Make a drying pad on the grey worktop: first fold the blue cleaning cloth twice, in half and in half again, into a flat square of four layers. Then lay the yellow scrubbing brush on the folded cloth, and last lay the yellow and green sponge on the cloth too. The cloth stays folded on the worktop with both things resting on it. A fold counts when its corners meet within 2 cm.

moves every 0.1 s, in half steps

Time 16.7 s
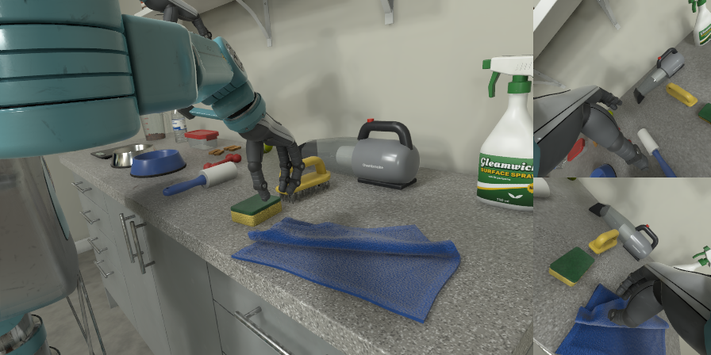C517 R504547391498600499574502568030t515524624i521569625m504569625e472497303 L459487461500600500423500436096t515512623i521394624m504394625e386458491

R603490486502508498500
R604500488502508498500
R604508488502510498500
R604520490502512498500e525494530
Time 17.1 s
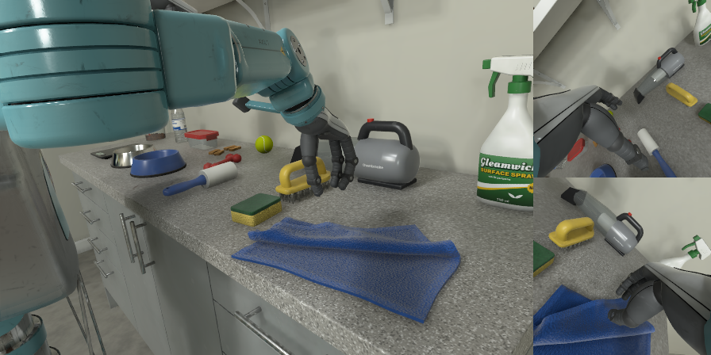C517 R526548389499600500578501563030t515524624i521569625m504569625e475496307 L459487461500600500423500436096t515512623i521394624m504394625e386458491

R602528493502512498500e527494536
R601532495500512498500e530494544
R594536494500514498500e528502546
R576530495500512498500
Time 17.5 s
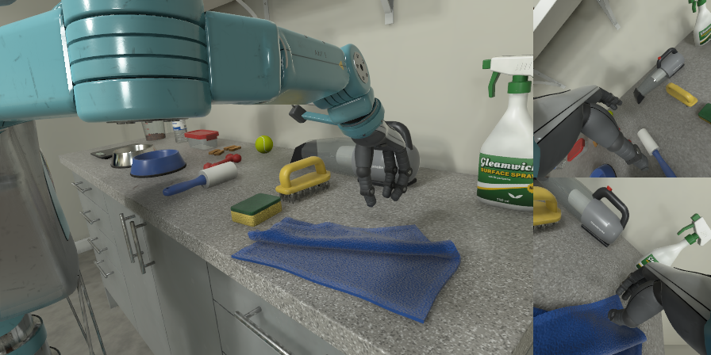C517 R546554388499600500583501555030t515524624i521569625m504569625e481496317 L459487461500600500423500436096t515512623i521394624m504394625e386458491

R552524497500508498500
R528512499
hold
hold
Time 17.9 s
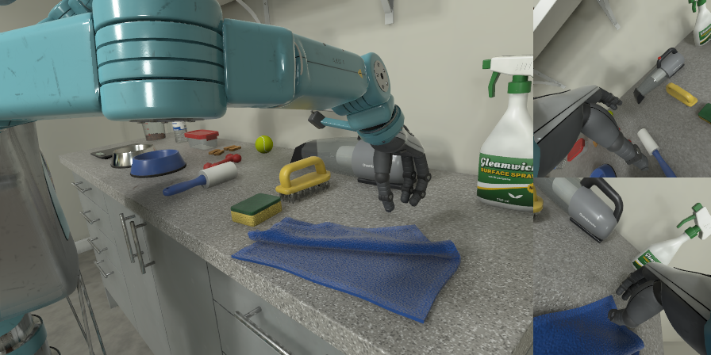C517 R551557388500600500584500553030t515524624i521569625m504569625e484496321 L459487461500600500423500436096t515512623i521394624m504394625e386458491

hold
hold
R507524505500498500500
R514544508500496500500
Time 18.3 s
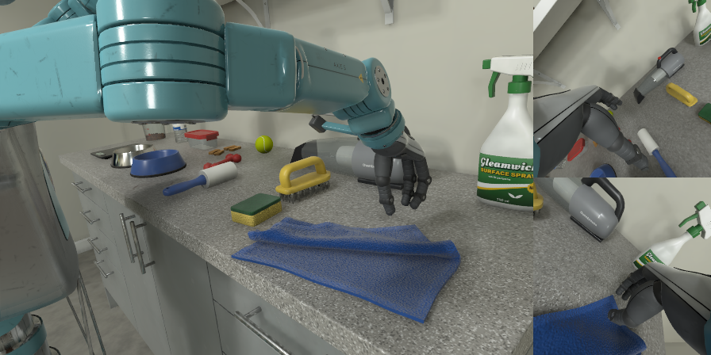C517 R552560389500600500584500554030t515524624i521569625m504569625e484497322 L459487461500600500423500436096t515512623i521394624m504394625e386458491

R514550508500496500500
R509542507
R503532504500498500500
R500524500
